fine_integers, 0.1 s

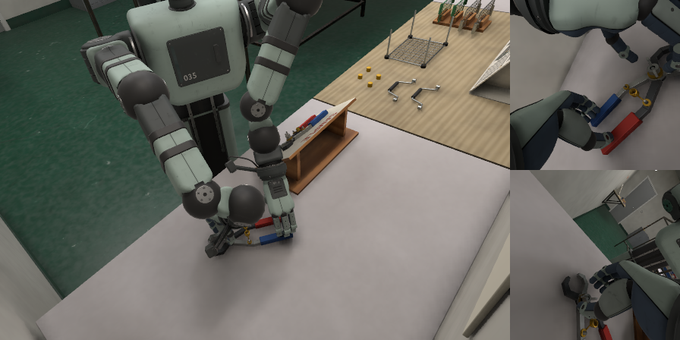R 491 -106 43, -1 1 -100, -96 -30 1, 36, tips 12 15 104, 18 63 105, 3 64 105, -11 64 102. L 508 18 26, 0 1 -100, -99 13 0, 37, tips 13 -14 105, 18 -64 105, 4 -64 105, -10 -65 102. Base. Camera 966 -157 675, -69 21 -69, 39 92 -11
49108,-10556,4276,-25276,18634,288,3553,1232,1524,10440,1777,6310,10490,343,6362,10497,-1055,6357,10217,50768,1799,2602,-20658,23611,104,3734,1259,-1446,10455,1772,-6449,10499,369,-6430,10517,-1042,-6485,10225,0,0,0

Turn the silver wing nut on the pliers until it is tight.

49442,-10380,4261,-27329,15539,297,3537,1237,1609,10426,1775,6233,10487,392,6341,10501,-1051,6403,10210,50528,1992,1612,-20687,23604,222,3861,1454,-1343,10449,1765,-6661,10548,356,-6355,10605,-1045,-6466,10222,6,4,3
